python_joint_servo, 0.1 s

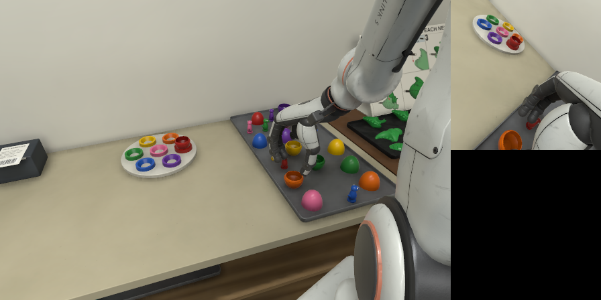R joints 48 9 134 64 33 -120, 447 -258 82, 2 0 -100, 100 -1 2, 59, tips 22 26 177, 34 107 178, 9 106 178, -14 57 94, -30 55 85. Torso joints 494. Base. Camera 42 215 521, 70 -47 -55, -59 -81 -6
arm.servo_j([0.837, 0.162, 2.337, 1.125, 0.570, -2.093])
arm.gripper.move(0.059)
arm.move_thumb(0.022, 0.026, 0.177)
arm.move_index(0.034, 0.107, 0.178)
arm.move_middle(0.009, 0.106, 0.178)
arm.move_ring(-0.014, 0.057, 0.094)
arm.move_little(-0.030, 0.055, 0.085)
torso.move(0.494)
base.move(0.000, 0.000, 0.000)

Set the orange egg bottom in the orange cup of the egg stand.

arm.servo_j([0.841, 0.167, 2.330, 1.076, 0.571, -2.055])
arm.move_ring(-0.014, 0.057, 0.093)
